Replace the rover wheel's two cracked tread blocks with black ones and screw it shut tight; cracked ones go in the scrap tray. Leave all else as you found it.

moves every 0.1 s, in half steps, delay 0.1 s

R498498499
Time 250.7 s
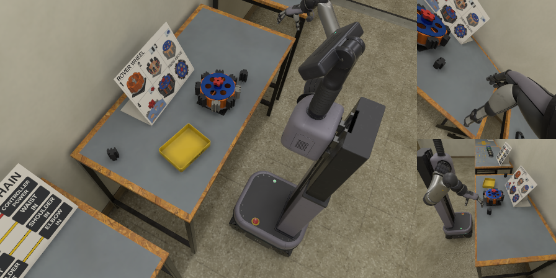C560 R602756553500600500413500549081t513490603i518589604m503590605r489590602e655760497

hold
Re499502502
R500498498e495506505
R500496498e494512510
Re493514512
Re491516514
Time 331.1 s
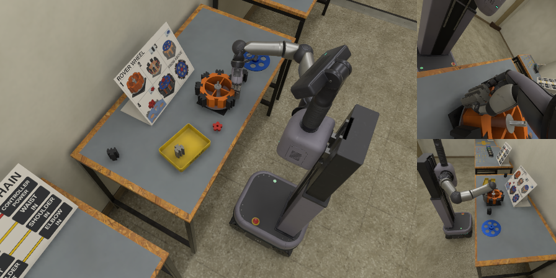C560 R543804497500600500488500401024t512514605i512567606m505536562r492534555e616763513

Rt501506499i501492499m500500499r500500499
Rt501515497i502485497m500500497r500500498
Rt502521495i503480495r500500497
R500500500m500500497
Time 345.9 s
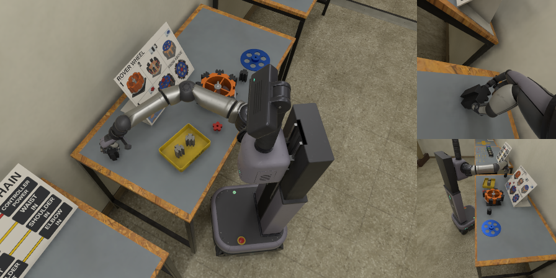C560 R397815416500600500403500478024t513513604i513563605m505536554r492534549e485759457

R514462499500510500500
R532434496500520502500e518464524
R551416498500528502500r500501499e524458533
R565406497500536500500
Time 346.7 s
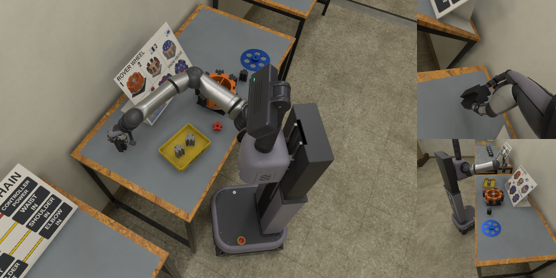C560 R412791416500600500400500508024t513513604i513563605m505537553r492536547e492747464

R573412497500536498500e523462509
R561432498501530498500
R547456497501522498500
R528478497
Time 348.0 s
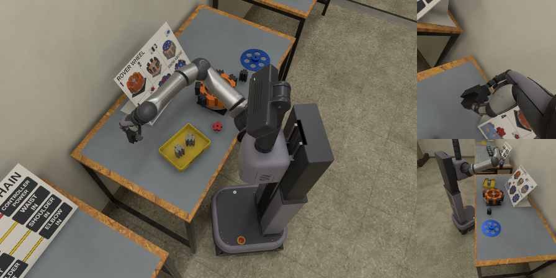C560 R427776418500600500406500534024t513513604i513563605m505537553r492536547e499738468

B495501458
B494501450
B493501443
B492501436
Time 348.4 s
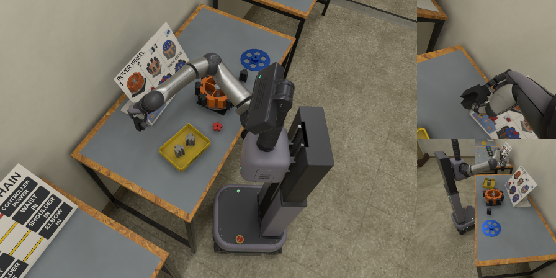C560 R434776435500600500411500545024t513513604i513563605m505537553r492536547e512738476

B491502431
B490502426
B490502423
B490502420
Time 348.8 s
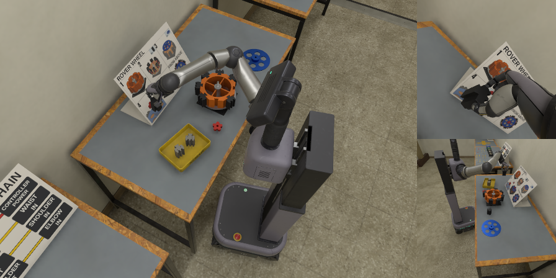C560 R451776461500600500422500562024t513513604i513563605m505537553r492536547e535738485

B490502419
B490502419
B490502421
B490501423
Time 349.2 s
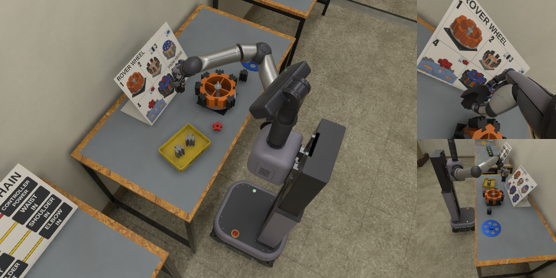C560 R477776487500600500439500579024t513513604i513563605m505537553r492536547e565738489

B491501427
B491501432
B492502437
B493502444
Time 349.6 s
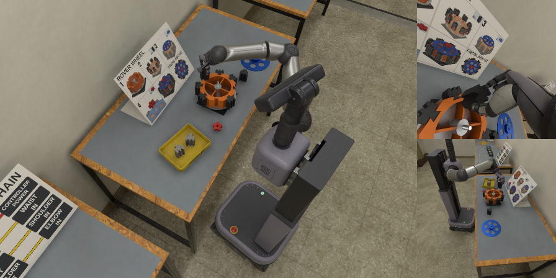C560 R506776504499600500458500591024t513513604i513563605m505537553r492536547e592738487

B494501452
B495500460
B496500469
B497501478
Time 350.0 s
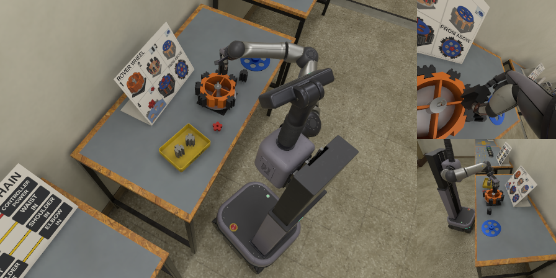C560 R527776511499600500473500596024t513513604i513563605m505537553r492536547e609738482

B498500488
hold
hold
hold
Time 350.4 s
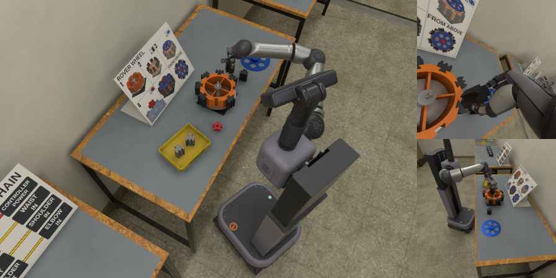C560 R533776513500600500477500597024t513513604i513563605m505537553r492536547e615738480

hold
hold
hold
R507498486500506500500
R514500472500514500500
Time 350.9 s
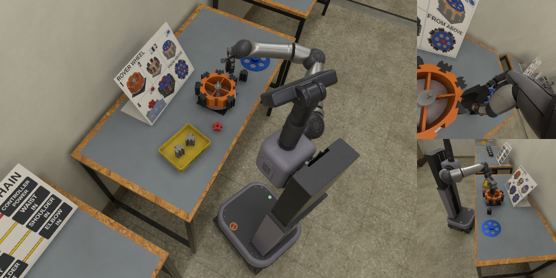C560 R533776513500600500477500597024t513513604i513563605m505537553r492536547e614738480

R526514453500526500500
R534530438500534500500
R539544431500538500500
R537548433500538498500e505508503
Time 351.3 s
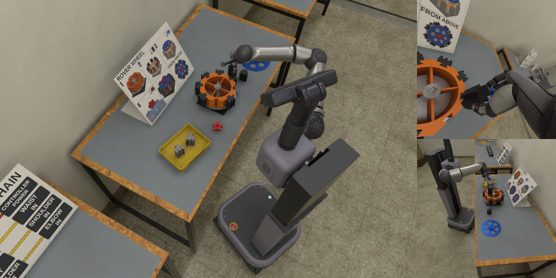C560 R537778507499600500489500599024t513513604i513563605m505537553r492536547e616738480

R529542450500532498500
R519534467500524498500
R510520481500514500500t500517497
R503510489
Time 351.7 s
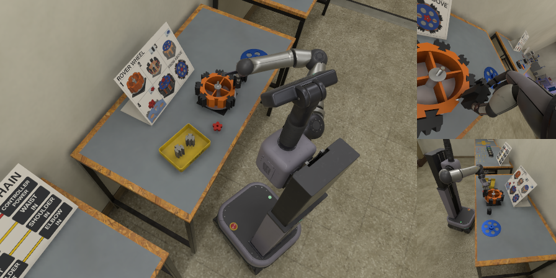C560 R543786498500600500509500600024t513513604i513563605m505537553r492536547e617739480

hold
R500500498
hold
hold
hold
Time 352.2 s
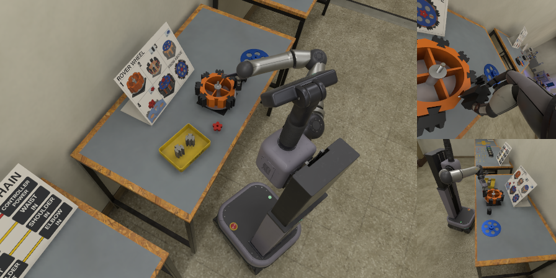C560 R543788496499600500512500599024t512513604i513563605m505537553r492536547e616739480

R498502499500502500500
R496504499
R496508499
R498508499500502500500
R500512498
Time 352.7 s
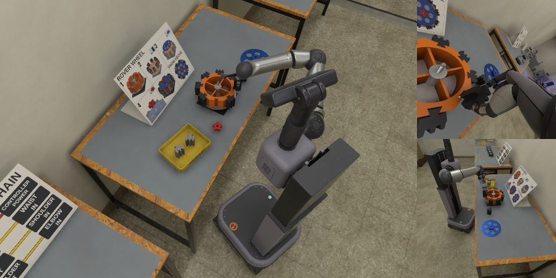C560 R543789497499600500513500599024t512513604i513563605m505537553r492536547e616739480

R500514498
R500512498
hold
hold
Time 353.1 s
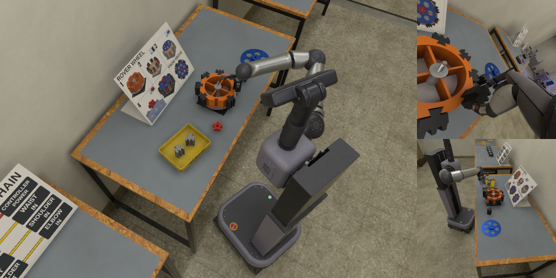C560 R543791497499600500514500599024t512513604i513563605m505537553r492536547e615740481

hold
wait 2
R498512499
R498528499
R498540499
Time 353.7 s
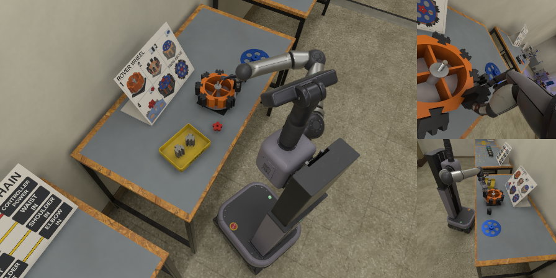C560 R543792497499600500514500599024t512513604i513563605m505537553r492536547e615740481

R500544498
R500546498t503517497
R500544498e496522507
R498536499
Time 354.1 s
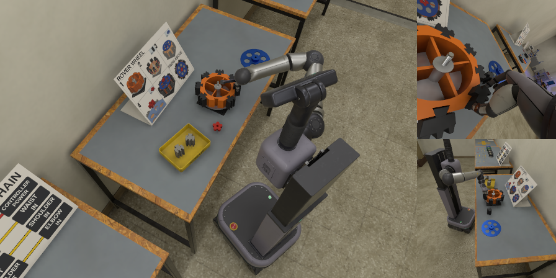C560 R543800497499600500514500599024t512513604i513563605m505537553r492536547e614743482

R498526499
hold
hold
hold
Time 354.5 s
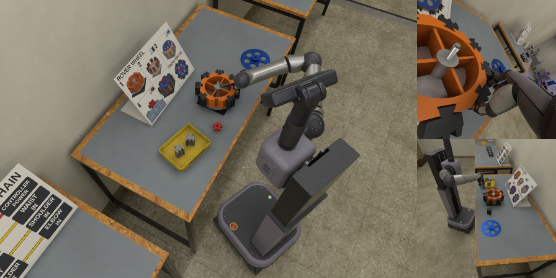C560 R543805497499600500514500599024t513513604i513563605m505537553r492536547e614745483

Rt501508499i501492499
R500500498t500499500i500499500
Rt500498500i500501500
Rt500497500i500502500
Rt500497500i500503500
Rt500493500i500508500m500499502r500499502
Rt500492500i500511500m500500505r500499504
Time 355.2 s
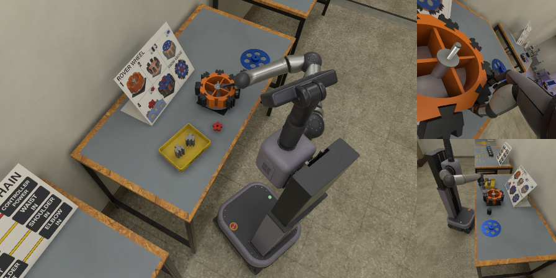C560 R543805497499600500514500599029t512510604i513566605m505537553r492536547e614745483

Rm500500506r500499505
Rm500500505r500499505
Rm500500504r500499504
Rm500500503
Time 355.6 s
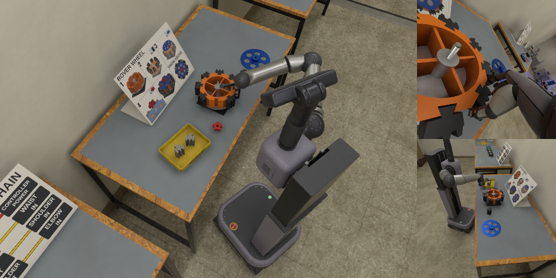C560 R543805497499600500514500599041t512503604i513576605m505537559r492534552e614745483

hold
Rr500500501
Rm500500501
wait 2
R500480498t500495500i500506500
R500464500502498500500
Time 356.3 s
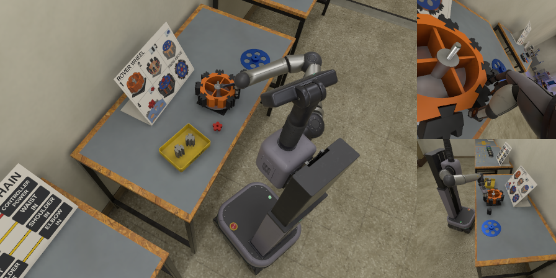C560 R543805497499600500514500599043t512502604i513577605m505537562r492534555e614745483

R502458508502488500500i500504500
R506468517500478500500t500498500
R509482529500466500500
R513492536500460500500
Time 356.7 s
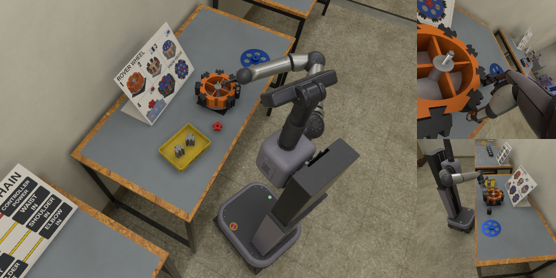C560 R543799499499600500505500600051t512497604i512582605m505537562r492534555e616743482

R514498540500456500500
R514500542500456500500
R514502542502454500500
R514502542502454500500
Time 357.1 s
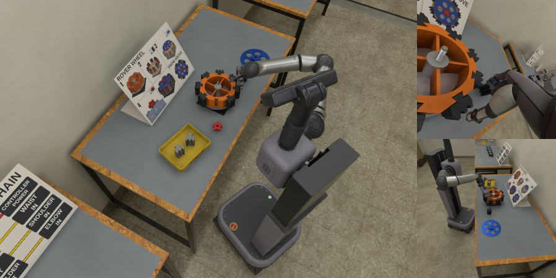C560 R546799506500600500479500598051t512496604i512582605m505537562r492534555e626746480

R514504540500454500500e543528490
R514506540500454500500
R514508542500454500500
R514506542500456500500
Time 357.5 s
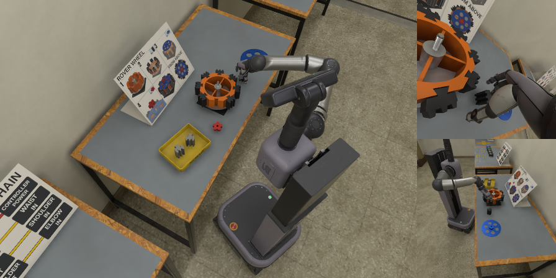C560 R548800514500600500453500588051t512496604i512582605m505537562r492534555e633750478

R514508542500456500500
R514508540500454500500
R514510540500454502500
R514510540500454502500
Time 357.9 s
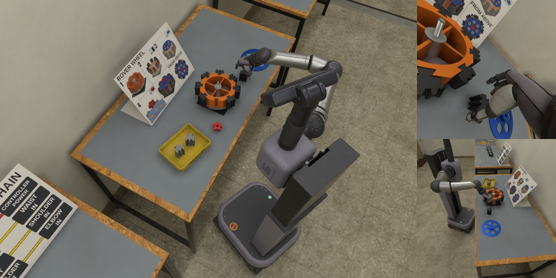C560 R551801521500600499431501572051t512496604i512582605m505537562r492534555e637753477

R514514540502454501500
R513518538502454500500
R510522535502456500500
R509524529500458500500
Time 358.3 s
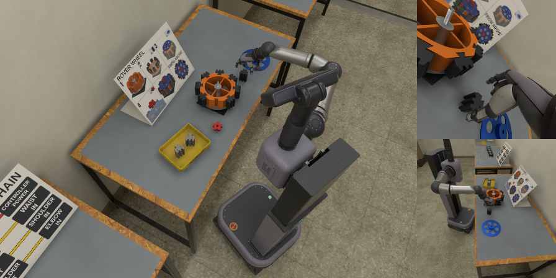C560 R553804528500600499414500551051t512496604i512582605m505537562r492534555e637754477

R506524517500466500500
R502518510502474501500
R500512502502484500500
hold
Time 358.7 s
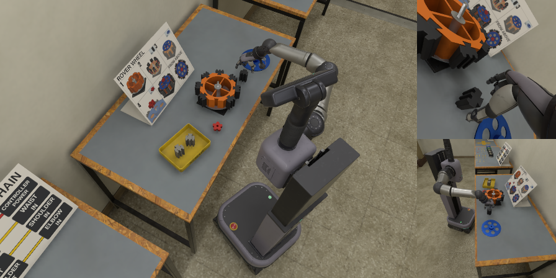C560 R554808532499600500406500533051t512496604i512582605m505537562r492534555e634756479

hold
hold
hold
R501516496500498500500t500509500i500492500
R501532496t500513500i500488500
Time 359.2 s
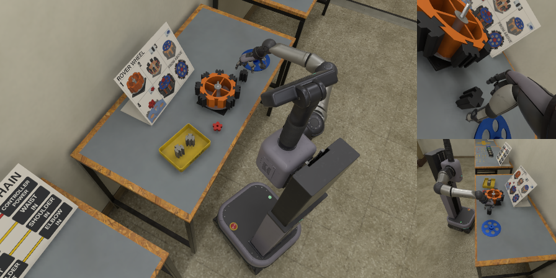C560 R554809532500600500405500531050t512496604i512582605m505537562r492534555e633757479

R501536496500498500500t500512500i500489500
R500524498t500511500i500489500
R500512498t500511500i500488500
Rt500510500i500488500
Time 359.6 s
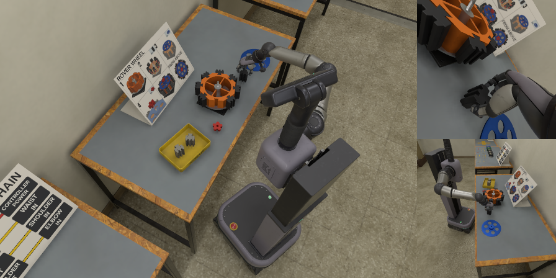C560 R554814531500600500404500530028t512511605i512567606m505537562r492534555e633758480

Rt500498500i500498500
Rt501503499i501493498m500500499r500500499
Rt501510498i502487497m500500497r500500498
R500500498t501515498i502484497r500500497
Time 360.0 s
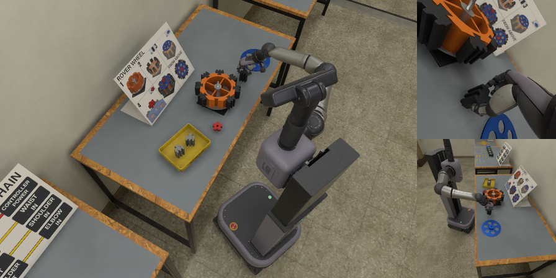C560 R554815531500600500404500530025t512512604i512564605m505537562r492534555e633758480

Rt501515498i502486498m500500497
Rt501516497i502484497m500500497r500500498
Rr500500498
Rm500500497r500500498
Ri502483496r500500498
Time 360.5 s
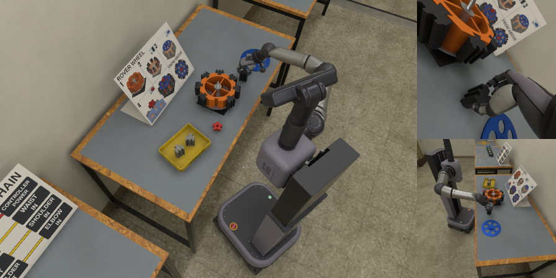C560 R554815531500600500405500530024t512514604i513564605m505537557r492534551e633758480

hold
Rm500500498r500500498
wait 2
R500476498m500501498r500501499
R500450498500498500500e505494497
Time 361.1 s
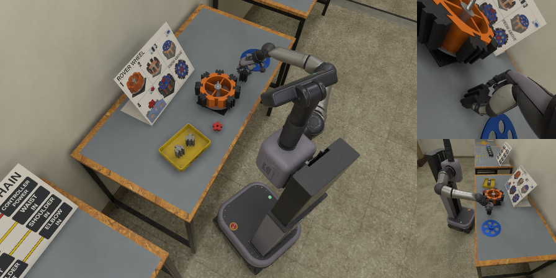C560 R554815531500600500404500530024t512514604i513563605m505537554r492534549e633758480

R500410498500496500500e503486497
R497384495500494500500
R490368484500492500500t502516498i501484497r500501499
R477370466500490500500
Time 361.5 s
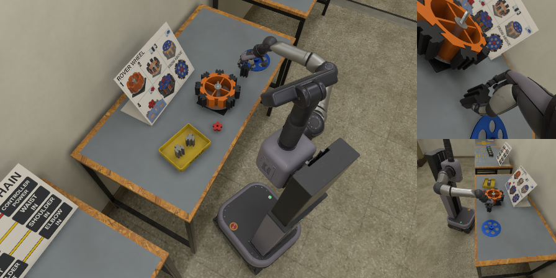C560 R554802531500600500404500528025t512513604i513563605m505538552r492535548e634756479

R459394440500492500500
R442424413500492500500
R430460396500492500500
R423484387500492500500e484486504
